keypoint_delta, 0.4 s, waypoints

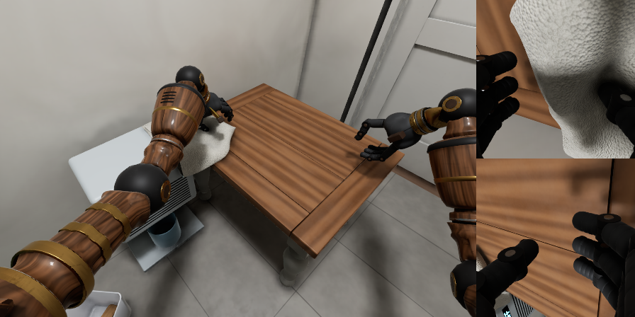R 371 469 519, -38 82 43, 55 58 -61, 29, tips 0 -24 145, 23 23 146, 0 22 146, -23 23 146. L -79 525 703, 23 89 40, -80 40 -44, 70, tips 0 47 145, 23 -41 147, 0 -41 146, -23 -41 147. Head 3 46. Camera 1016, 0 72 70, 100 0 0

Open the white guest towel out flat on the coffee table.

R499500501499499502504504497t500501499i500501500m500501500r500501500 L500505500492506495509497505t500508500i500498500m500498500r500498500 E501503
